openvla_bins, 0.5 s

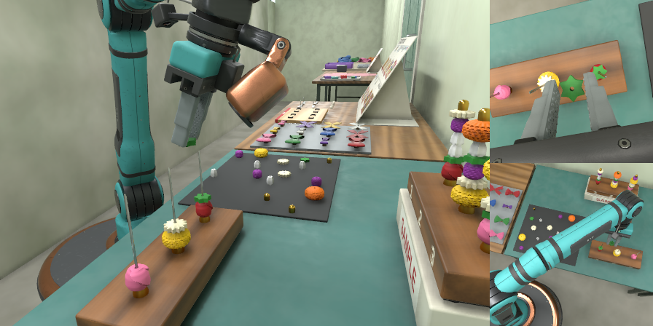R -80 -41 471, -32 85 42, 31 -32 90, 26. Camera 301, -4 -95 -32

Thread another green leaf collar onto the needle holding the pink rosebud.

115 154 57 128 128 128 54
